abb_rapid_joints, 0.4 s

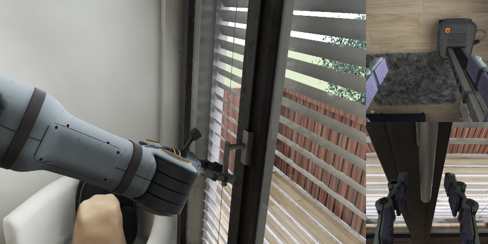R joints -13 61 87 -9 -84 103, 371 -736 218, -2 -94 -34, -100 2 0, 50. L joints 4 146 110 146 -78 11, 402 336 513, 0 0 -100, 0 -100 0, 106. Torso joints 794. Camera -402 -352 662, 90 -30 -33, -31 -95 3
T_ROB_R: MoveAbsJ [-12.8,61.3,86.5,-9.0,-83.6,102.9], vmax, fine, tool0;
T_ROB_R: g_MoveTo 50.3;
T_ROB_L: MoveAbsJ [4.0,146.4,109.5,145.6,-77.8,10.9], vmax, fine, tool0;
T_ROB_L: g_MoveTo 106.0;
Set_torso [794.4];

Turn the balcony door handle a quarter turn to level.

T_ROB_R: MoveAbsJ [-12.4,61.3,85.7,-8.6,-84.4,98.3], vmax, fine, tool0;
T_ROB_R: g_MoveTo 0.0;
T_ROB_L: MoveAbsJ [4.1,146.4,109.6,145.6,-77.8,10.9], vmax, fine, tool0;
